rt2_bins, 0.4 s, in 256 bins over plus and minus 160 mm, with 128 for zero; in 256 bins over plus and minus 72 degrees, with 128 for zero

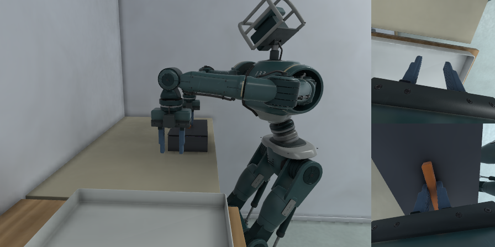R 338 -265 921, -1 1 -100, -95 30 1, 16. L 544 336 1003, 0 0 -100, -93 36 0, 46. Base. Camera 686 1105 1284, -23 -94 -25, -97 23 0

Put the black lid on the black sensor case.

0 127 129 125 127 128 128 255 128 128 128 128 128 128 149 128 128 128
